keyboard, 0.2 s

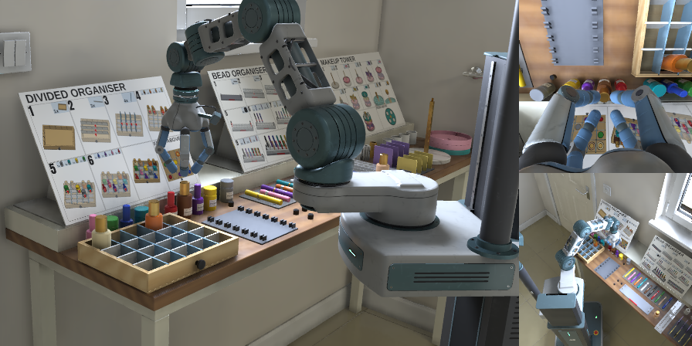R -157 458 1559, 0 100 -1, -99 0 -11, 31, tips 0 -25 157, 25 0 157, 0 25 157, -25 0 157. Base. Camera 589, 1 29 96, 100 -5 0

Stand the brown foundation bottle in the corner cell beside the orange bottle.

> d1 f7 w5 x1
